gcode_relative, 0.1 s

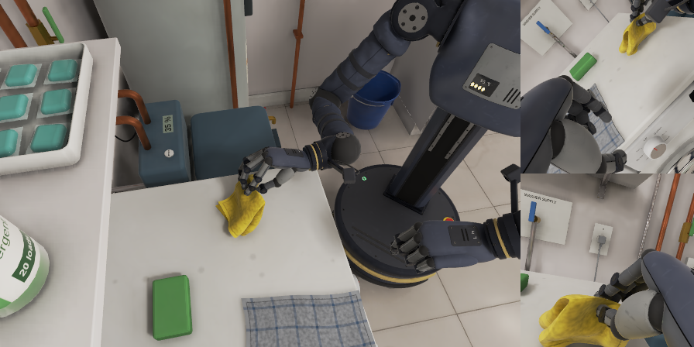R 579 -335 926, 73 -30 -61, 28 -69 67, 2, tips 15 44 122, 23 59 128, 4 64 127, -13 76 122, -27 80 109. L 551 -9 977, 10 -18 -98, -46 86 -21, 22, tips 15 -21 124, 15 -73 126, 6 -43 74, -10 -40 66, -22 -40 59. Camera 892 -103 1568, -46 -32 -83, -57 82 0

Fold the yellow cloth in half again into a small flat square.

T1 G91 G1 X-7.7 Y6.6 Z-3.8 A-1.1 B-0.2 C0.0 S0.0
T2 G91 G1 X0.0 Y0.0 Z0.0 A0.0 B0.0 C0.0 S22.1
